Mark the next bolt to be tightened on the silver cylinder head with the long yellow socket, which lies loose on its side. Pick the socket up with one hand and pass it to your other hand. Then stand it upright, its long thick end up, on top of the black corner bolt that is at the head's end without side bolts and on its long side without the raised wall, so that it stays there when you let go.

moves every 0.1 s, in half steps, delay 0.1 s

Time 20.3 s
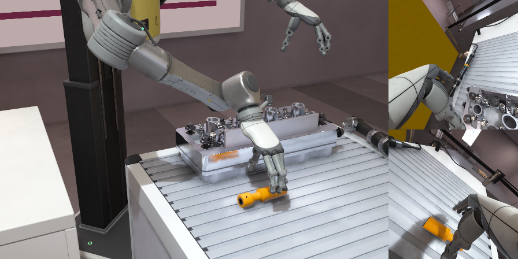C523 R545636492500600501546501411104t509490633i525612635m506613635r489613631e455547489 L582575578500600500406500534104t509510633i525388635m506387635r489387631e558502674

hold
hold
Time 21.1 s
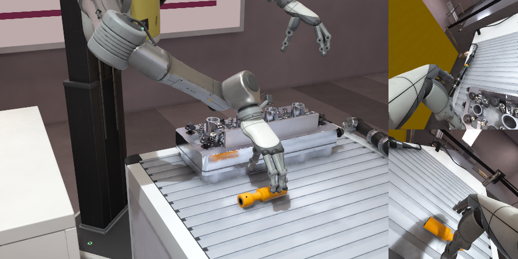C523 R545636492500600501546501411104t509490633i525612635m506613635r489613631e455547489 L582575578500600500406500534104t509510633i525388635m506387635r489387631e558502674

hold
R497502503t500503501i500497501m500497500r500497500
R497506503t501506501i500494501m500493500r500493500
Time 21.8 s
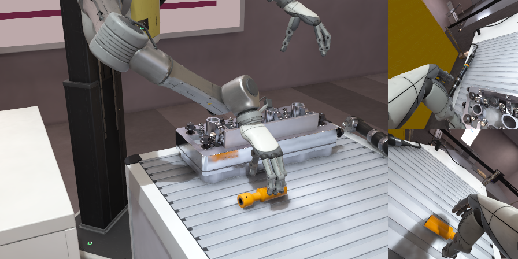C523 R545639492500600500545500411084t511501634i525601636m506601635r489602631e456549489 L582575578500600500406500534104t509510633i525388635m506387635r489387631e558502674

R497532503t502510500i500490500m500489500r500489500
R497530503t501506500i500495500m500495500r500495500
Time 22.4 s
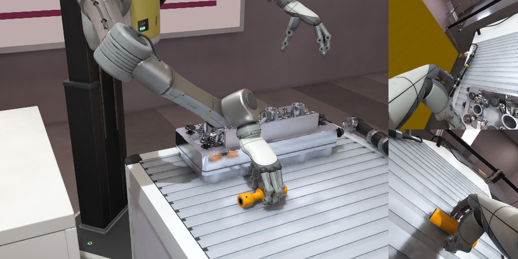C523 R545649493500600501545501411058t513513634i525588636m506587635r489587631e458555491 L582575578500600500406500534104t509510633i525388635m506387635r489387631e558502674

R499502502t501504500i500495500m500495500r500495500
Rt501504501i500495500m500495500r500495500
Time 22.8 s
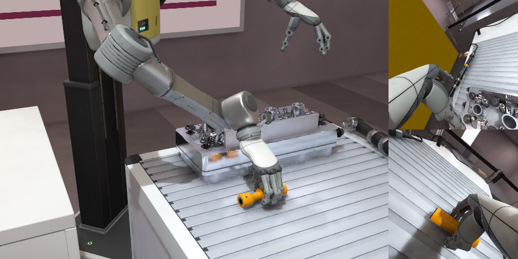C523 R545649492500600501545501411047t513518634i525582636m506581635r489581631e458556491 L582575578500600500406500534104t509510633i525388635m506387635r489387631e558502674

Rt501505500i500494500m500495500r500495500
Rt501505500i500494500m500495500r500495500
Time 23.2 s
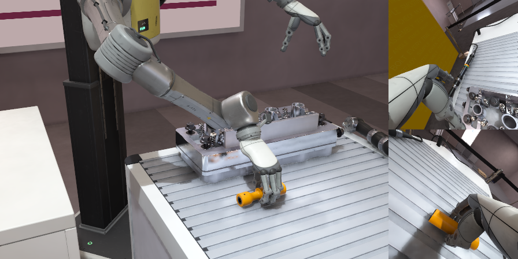C523 R545649492500600501545501411036t514523634i525574636m506575635r489575631e458556491 L582575578500600500406500534104t509510633i525388635m506387635r489387631e558502674

Rt500499500i500494500m500495500r500495500
Rt501507499i500496499m500498499r500494500
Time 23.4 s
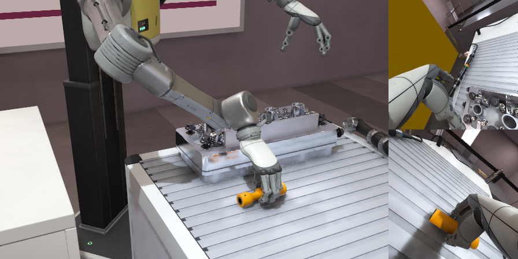C523 R545649492500600501545500411033t514523634i525572636m506572636r489572631e458556491 L582575578500600500406500534104t509510633i525388635m506387635r489387631e558502674

R497498503t502523495i499491497m500496498
Rt504537488i498484494m500493497
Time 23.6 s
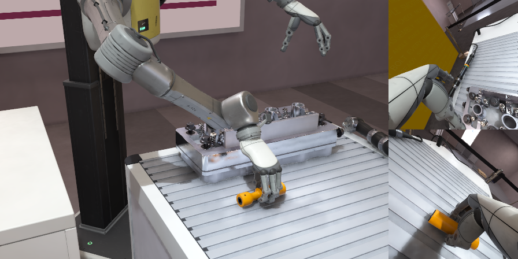C523 R545649492500600501545500411031t514523634i525570636m506571635r489568631e458556491 L582575578500600500406500534104t509510633i525388635m506387635r489387631e558502674

Rt504538486i498480492m500490496
R499488502t504536486i497477491m500487495r500499500
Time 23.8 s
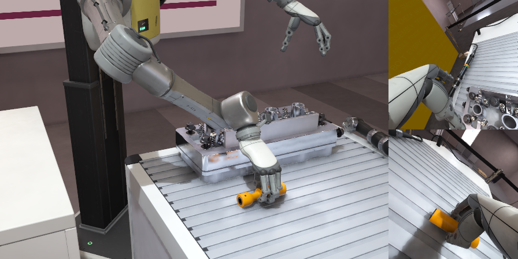C523 R545650492500600501545501411028t515527633i525571636m507572635r489567631e458556491 L582575578500600500406500534104t509510633i525388635m506387635r489387631e558502674

R499474502t504535487r500494498
R499452502t504535487
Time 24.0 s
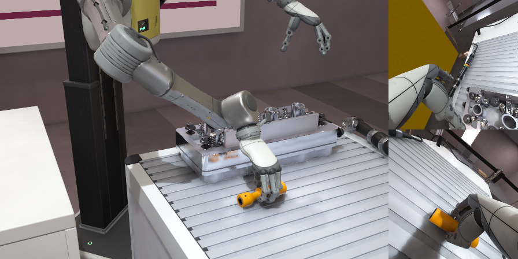C523 R545649492500600501545501411028t515528633i525571635m507572635r489567632e457555491 L582575578500600500406500534104t509510633i525388635m506387635r489387631e558502674

R499436502t504536486m499487495r500494498e500464494
R499438502t504536486
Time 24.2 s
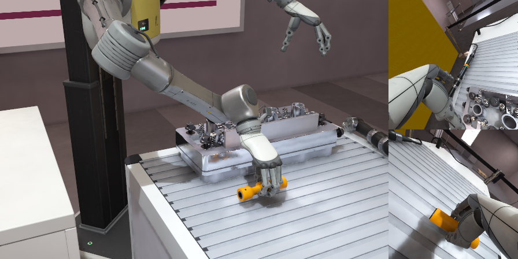C523 R545643492500600501545500411028t515527634i524571635m507572635r489566631e457553490 L582575578500600500406500534104t509510633i525388635m506387635r489387631e558502674

R499456504t504536486
R499478504t503536486
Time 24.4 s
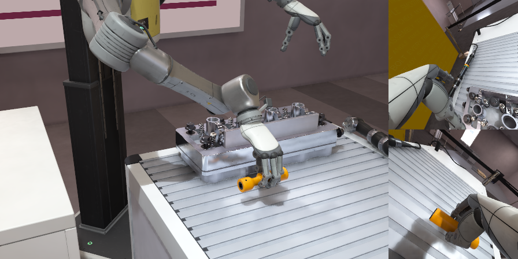C523 R545637492500600500545500411028t515527634i524571635m506572635r489565631e456548489 L582575578500600500406500534104t509510633i525388635m506387635r489387631e559502674

R499490502t503536486
Rt503536486
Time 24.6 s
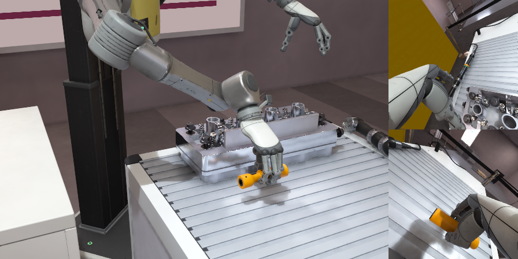C523 R545636493500600501545500411028t515527634i524571635m506572635r489565631e456547489 L582575578500600500406500534104t509510633i525388635m506387635r489387631e559502674

Rt503536486
R497494503t503536486 Lt500498501i500502501m500502500r500502500
R497482503t503536486 L492498498497498503500t501495501i500505501m500505500r500505500
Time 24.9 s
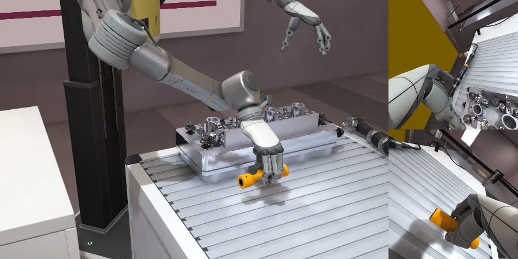C523 R545636492500600501545501411028t515527634i524571635m506572635r489565631e456547489 L582575578500600500406500534104t509510633i525388635m506387635r489387631e559502674

R499466504t503536486 L490498486495498509500t501492500i500508500m500508500r500508500
R499438504t503536486 L480496470490496518500t502491500i500508499m500510500r500510500
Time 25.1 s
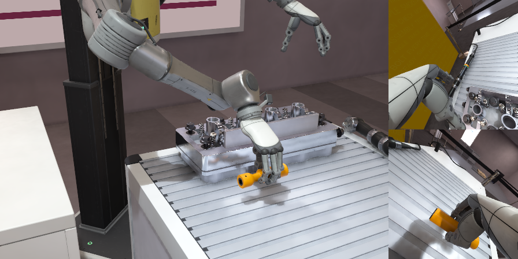C523 R545635492500600501545501411028t515527634i524571635m506572635r489565631e455546489 L582575578499600499406499534101t509507634i525391636m506390635r489389631e559502673

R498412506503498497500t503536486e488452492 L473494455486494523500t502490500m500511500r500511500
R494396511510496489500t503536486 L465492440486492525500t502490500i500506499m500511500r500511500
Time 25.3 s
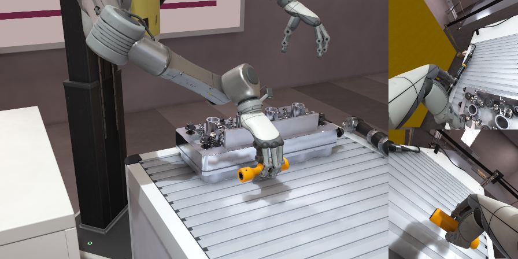C523 R545629492500600501545500411028t515527634i524571635m506572635r489565631e454543488 L580575574493600496406494533089t510501634i525398636m506396635r489395631e559504672

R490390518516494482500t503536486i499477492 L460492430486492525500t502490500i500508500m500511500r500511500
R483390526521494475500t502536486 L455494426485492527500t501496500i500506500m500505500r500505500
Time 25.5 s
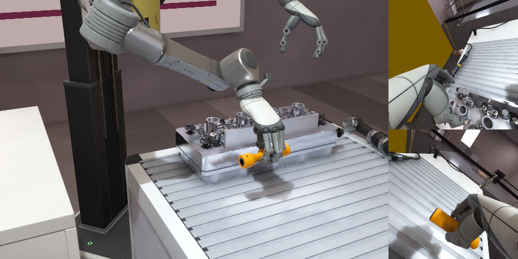C523 R545619493504600504547501412028t515527634i524571635m506571635r489565631e450537487 L576574567484598491406487531077t511495634i525400635m506403635r489403631e559506668

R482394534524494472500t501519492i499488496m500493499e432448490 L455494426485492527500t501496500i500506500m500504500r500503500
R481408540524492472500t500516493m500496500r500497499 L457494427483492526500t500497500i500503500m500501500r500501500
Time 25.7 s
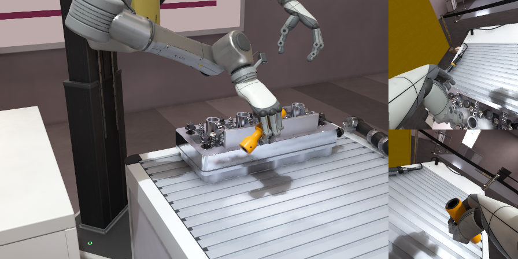C523 R544607496513599511549503413000t519549627i524558632m506560631r489563630e443531485 L571573559474596486406479529067t512490634i525406635m506409635r489408631e558509662

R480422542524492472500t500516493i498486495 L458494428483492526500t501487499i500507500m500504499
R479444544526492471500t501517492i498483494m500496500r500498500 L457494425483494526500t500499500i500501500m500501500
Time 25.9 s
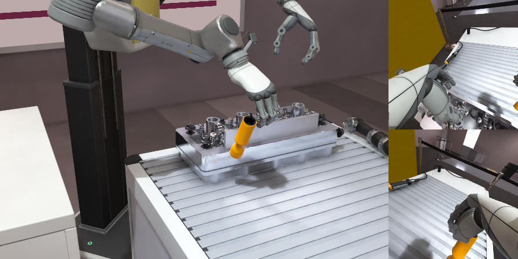C523 R542597500523595520552505415000t519550628i524559633m506558631r489561630e435525484 L566572550466592480408472527064t512489634i525408635m506409635r489409631e557512656

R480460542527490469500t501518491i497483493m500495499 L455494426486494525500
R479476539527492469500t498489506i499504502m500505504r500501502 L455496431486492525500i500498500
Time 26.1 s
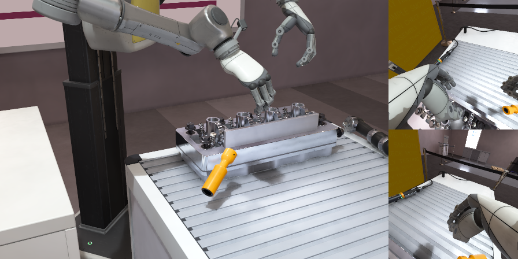C523 R541590505532590529555507416000t519551628i526558633m506557631r489560630e427523484 L562571542457587474411464527055t513482634i525412635m506411635r489409631e555516651

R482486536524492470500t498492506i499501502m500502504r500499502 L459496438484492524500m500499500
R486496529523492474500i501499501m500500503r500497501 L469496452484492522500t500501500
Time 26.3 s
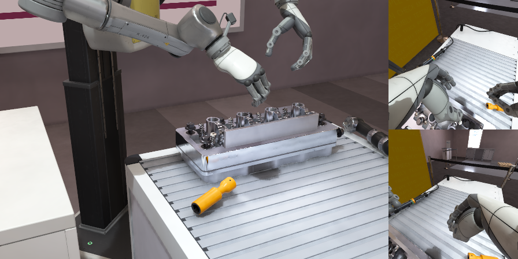C523 R539587509541583538558508419000t519549630i524558634m506556632r489560630e421522485 L557571533450581469414457526061t512487634i525410635m506411635r489409631e553519645

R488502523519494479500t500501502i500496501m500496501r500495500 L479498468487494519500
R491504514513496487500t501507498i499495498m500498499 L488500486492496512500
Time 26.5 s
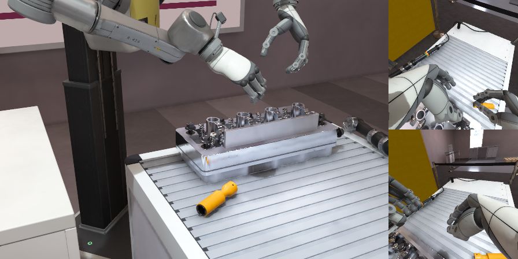C523 R538586512547576545561509421000t517543634i525559636m506558636r489559632e416522485 L553570527444575463417451526061t512488634i525410635m506410635r489409631e551523641

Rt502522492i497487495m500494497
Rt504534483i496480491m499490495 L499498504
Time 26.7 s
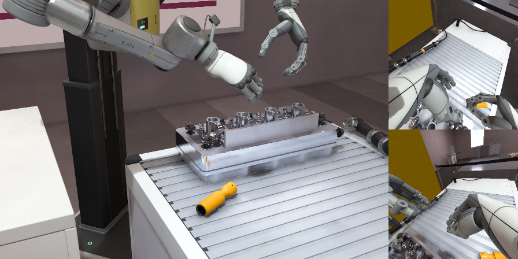C523 R537586514551571549563509423000t518545634i525557636m506556636r489556631e414523485 L552570525441571461419447527062t512488634i525410635m506410635r489409631e550525640

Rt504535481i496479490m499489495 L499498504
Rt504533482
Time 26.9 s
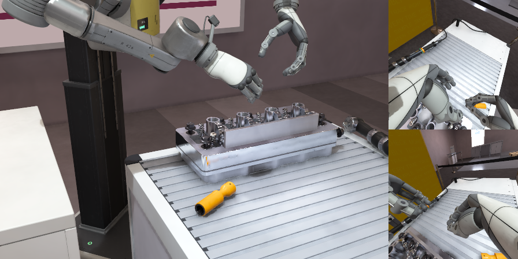C523 R537586514551570550563510423000t518549633i524557636m506553634r489556631e414524485 L552570524441570460419447527062t512488634i525410635m506410635r489409631e550525640

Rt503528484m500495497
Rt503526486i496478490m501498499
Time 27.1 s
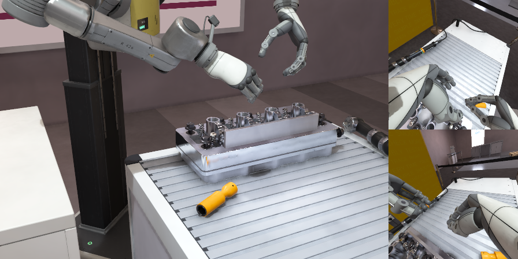C523 R537586514551570550563510423000t519552632i525559637m505547632r489556631e414524485 L552570524441570460419447527062t512488634i525410635m506410635r489409631e550525640

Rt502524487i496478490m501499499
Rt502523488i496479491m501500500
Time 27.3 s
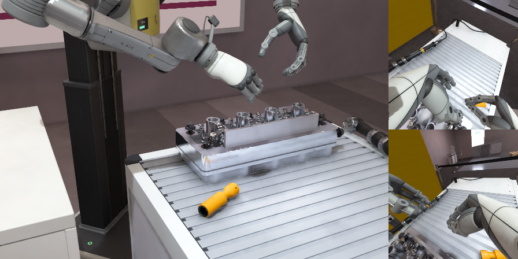C523 R537586514551570550563510423000t519552632i525559637m505547631r489556631e414524485 L552570524441570460419448527062t512488634i525410635m506410635r489409631e550525640

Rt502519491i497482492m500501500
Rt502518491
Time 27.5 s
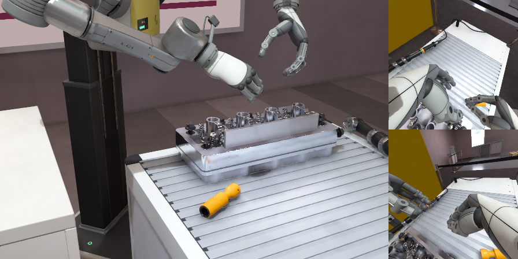C523 R537586514551570550563510423000t519552632i525559637m506547631r489556631e414524485 L552570524441570460419448527062t512488634i525410635m506410635r489409631e550525640

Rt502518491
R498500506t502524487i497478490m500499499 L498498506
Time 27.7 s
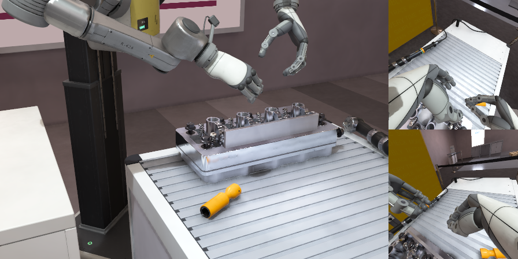C523 R537586514551570550563510423000t519552632i524560637m506547631r489556631e414524485 L552570524441570460419448527062t512488634i525410635m506410635r489409631e550525640

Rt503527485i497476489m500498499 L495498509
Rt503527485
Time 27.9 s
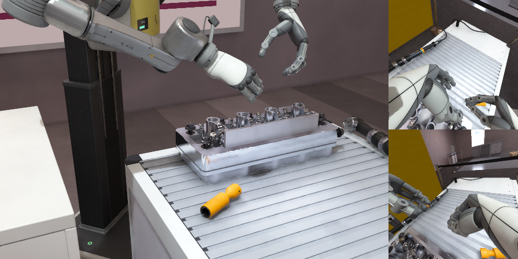C523 R537586514551570550563510423000t519552632i524560637m506547631r489556631e414524485 L552570524441570460419448527062t512488634i525410635m506410635r489409631e550525640

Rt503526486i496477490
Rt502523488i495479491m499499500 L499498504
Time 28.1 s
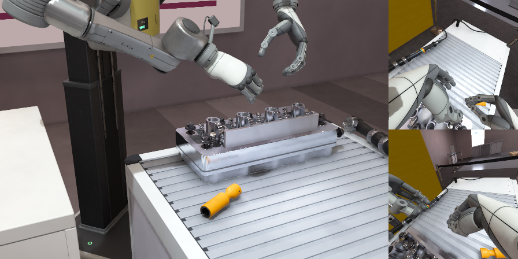C523 R537586514551570550563510423000t519553632i526559637m506548631r489556631e414524485 L551570525441570460419448527062t512488634i525410635m506410635r489409631e551525641

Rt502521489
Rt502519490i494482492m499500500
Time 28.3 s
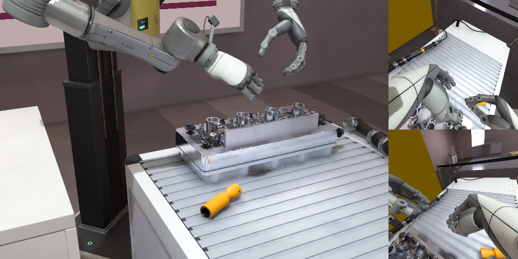C523 R537586514551570550563510423000t519553632i527558636m506547631r489556631e414524485 L552570525441570460419448527062t512488634i525410635m506410635r489409631e551525641

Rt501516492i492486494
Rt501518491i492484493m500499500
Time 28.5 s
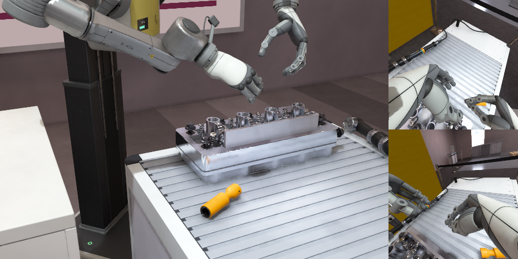C523 R537586514551570550563510423000t520555631i529556636m505548632r489556631e414524485 L552570525441570460419448527062t512488634i525410635m506410635r489409631e551525641

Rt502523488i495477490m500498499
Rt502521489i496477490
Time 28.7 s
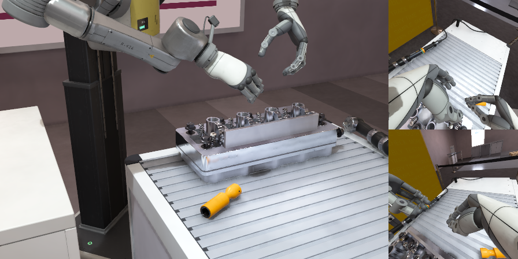C523 R537586514551570550563510423000t519555631i525561637m505548632r489556631e414524485 L552570525441570460419448527062t512488634i525410635m506410635r489409631e551525641

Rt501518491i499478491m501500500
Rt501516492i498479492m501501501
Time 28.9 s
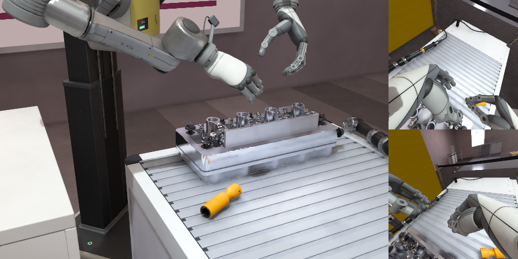C523 R537586514551570550563510423000t519554632i523561637m505547631r489556631e414524485 L552570525441570460419448527062t512488634i525410635m506410635r489409631e551525641

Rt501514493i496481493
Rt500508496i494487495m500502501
